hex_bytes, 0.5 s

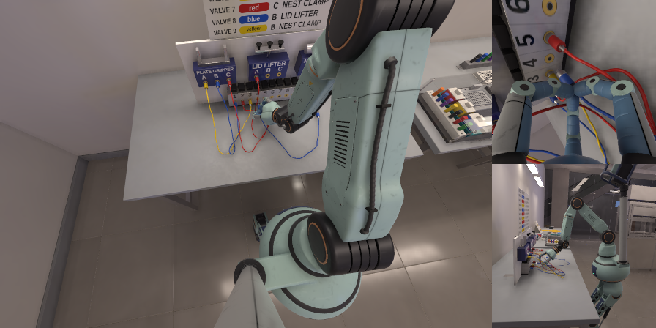R 64 619 517, -40 63 67, -18 66 -73, 1, tips 0 -8 131, 8 3 133, -7 2 133. Base. Head -9 68. Camera 661, 0 93 37, 100 0 0

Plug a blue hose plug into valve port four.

80E7E4846807812815FFF8007EC8128188108147E8803813800800800800800
